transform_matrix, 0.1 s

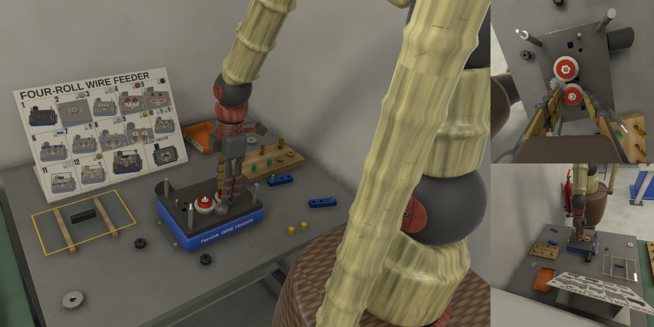R 497 77 101, 0 0 -100, 100 -5 0, 49. Base. Camera -198 441 726, 71 -42 -57, -46 -88 8
matrix: 0.048 0.999 0.000 0.497 0.999 -0.048 0.004 0.077 0.004 0.000 -1.000 0.101; gripper: 0.049
base: 0.000 0.000 0.000

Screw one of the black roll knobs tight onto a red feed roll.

matrix: 0.048 0.999 0.000 0.497 0.999 -0.048 0.004 0.077 0.004 0.000 -1.000 0.113
